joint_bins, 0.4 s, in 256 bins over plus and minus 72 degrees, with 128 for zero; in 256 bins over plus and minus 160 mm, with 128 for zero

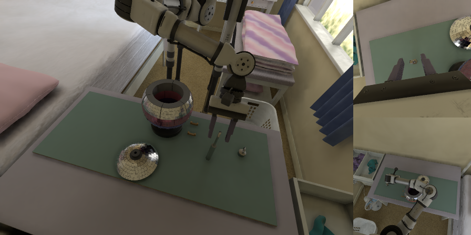R joints 33 104 -99 119 -115 74 93, 741 182 172, 53 0 -85, 0 -100 0, 45. Torso joints 646. Base. Camera 1069 97 604, -64 -12 -76, -26 96 7

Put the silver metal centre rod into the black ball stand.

126 126 132 115 151 131 111 103 128 128 128 128
